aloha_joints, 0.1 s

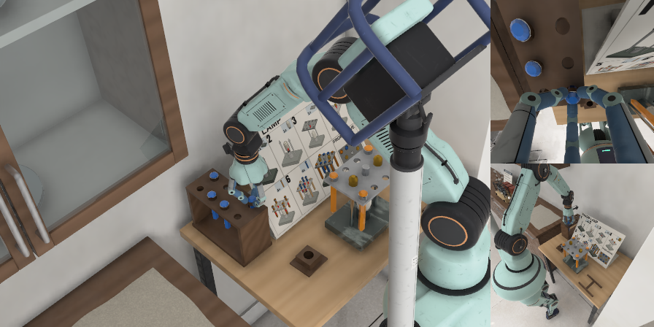R joints -22 35 101 -2 41 143, 475 189 949, 0 0 -100, -50 -87 0, 18, tips 0 -16 146, 15 8 146, -15 9 146. Torso joints 320. Base. Camera -539 819 2231, 61 -38 -70, -59 -80 -9
[-0.376, 0.605, 1.759, -0.038, 0.708, 2.499, 0.13, 0.000, -0.016, 0.146, 0.015, 0.008, 0.146, -0.015, 0.009, 0.146, 0.320, 0.000, 0.000, 0.000]

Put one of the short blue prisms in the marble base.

[-0.379, 0.538, 1.750, -0.035, 0.785, 2.498, 0.02, 0.000, 0.000, 0.138, -0.006, -0.003, 0.133, 0.005, -0.003, 0.134, 0.320, 0.000, 0.000, 0.000]
